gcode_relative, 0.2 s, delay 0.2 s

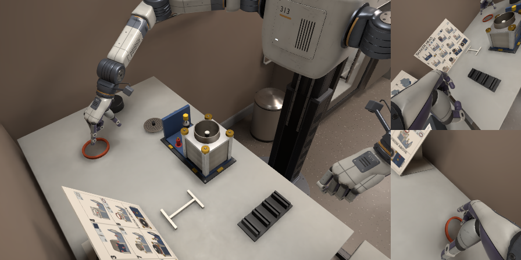R 694 -334 974, -1 4 -100, 99 13 0, 71, tips 15 -12 123, 15 104 124, 7 44 74, -10 40 66, -21 39 59. L 433 354 1099, 0 0 -100, -88 48 0, 20, tips 17 -23 106, 17 -72 108, 6 -44 74, -10 -40 66, -22 -39 59. Base. Camera 907 404 1678, -46 -53 -71, -73 68 -3

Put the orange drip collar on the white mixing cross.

T1 G91 G1 X10.2 Y-12.8 Z-18.1 A0.2 B0.2 C-2.7 S70.7
T2 G91 G1 X0.0 Y0.0 Z0.0 A0.0 B0.0 C0.0 S19.8
